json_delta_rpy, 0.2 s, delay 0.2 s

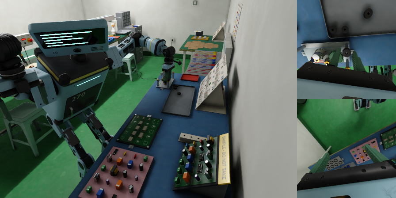R 378 -395 345, 0 0 -100, 0 100 0, 110. L 370 575 93, 0 -1 -100, 1 -100 1, 36. Base. Camera 1027 -575 682, -51 69 -51, 81 59 -2

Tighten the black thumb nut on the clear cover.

{"left": {"position": {"x": 0.1, "y": 0.1, "z": -0.1}, "rotation": {"roll": -0.2, "pitch": 0.5, "yaw": 22.2}}}
